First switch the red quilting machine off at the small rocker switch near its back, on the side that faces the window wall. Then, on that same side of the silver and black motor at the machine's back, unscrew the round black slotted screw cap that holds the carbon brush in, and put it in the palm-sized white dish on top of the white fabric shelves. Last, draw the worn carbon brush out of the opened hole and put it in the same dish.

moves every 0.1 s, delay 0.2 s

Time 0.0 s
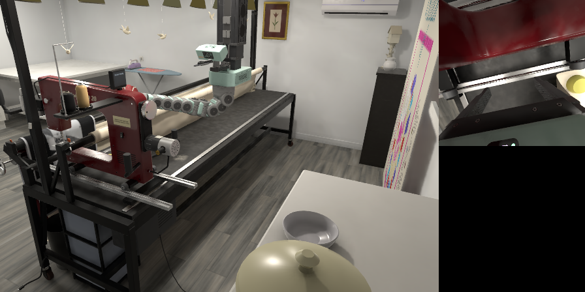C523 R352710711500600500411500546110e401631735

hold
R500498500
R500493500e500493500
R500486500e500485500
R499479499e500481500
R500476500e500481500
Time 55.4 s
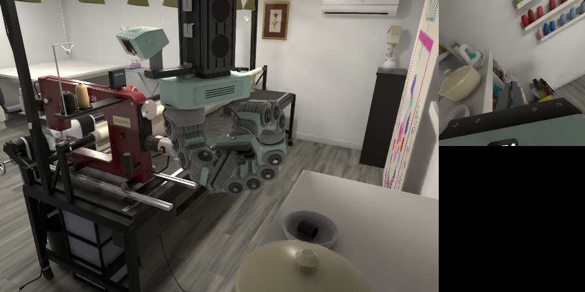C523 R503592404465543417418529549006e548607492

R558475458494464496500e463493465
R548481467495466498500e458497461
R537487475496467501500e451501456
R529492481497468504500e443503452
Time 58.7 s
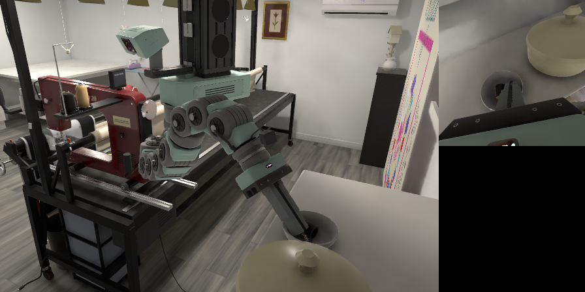C523 R543599375553568450431500428006e476586440

hold
R499495501
R497484503
R495474507499500499513
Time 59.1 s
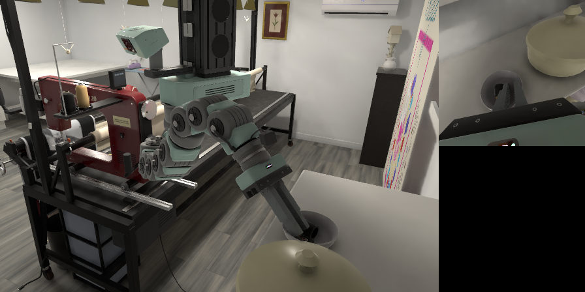C523 R543599375553568450431500428013e476586440

R494466511496500496500
R495462514493500493527
R496460517491500491500
R497463516491500491525
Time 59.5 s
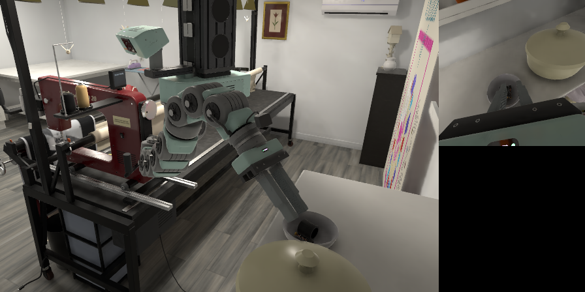C523 R541589377555565447431500428026e474581440

R497472513493500492500
R498482508495500495500
R500493503498499498500
hold
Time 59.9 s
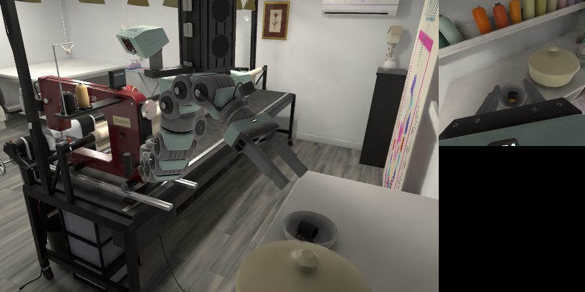C523 R539573384562551440430500428060e472583444

hold
hold
hold
hold
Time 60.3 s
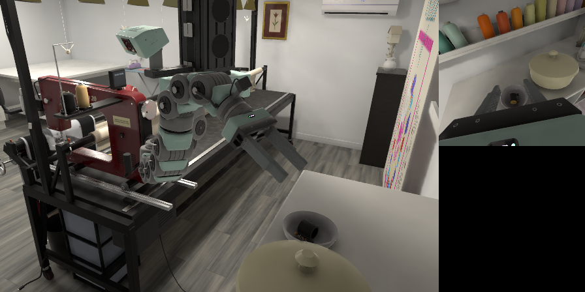C523 R539572385563549440431500428060e472584444

hold
hold
hold
hold
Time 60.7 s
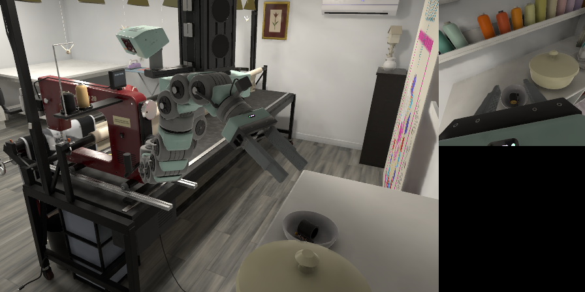C523 R539572385563549440431500428060e472584444

hold
hold
hold
hold
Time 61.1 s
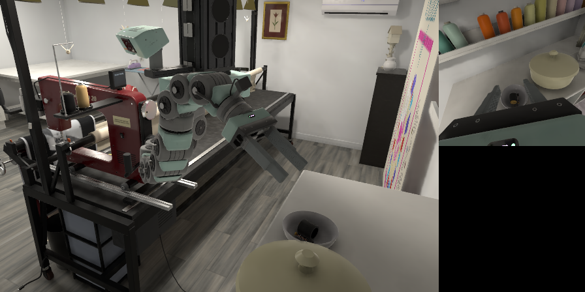C523 R539572385563549440431500428060e472584444

done
